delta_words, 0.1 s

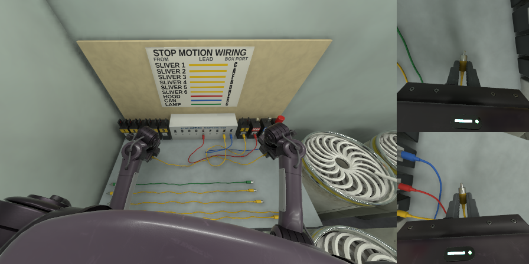R 345 598 324, 24 96 10, 37 0 -93, 13. L -247 621 322, -24 97 9, 35 0 94, 13. Base. Head 10 52. Camera 680, 0 79 61, 100 0 0

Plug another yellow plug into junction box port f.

R left 30 up 13 away 3 ccw 8 close 13 L left 8 up 4 away 5 cw 7 close 13 B500500500
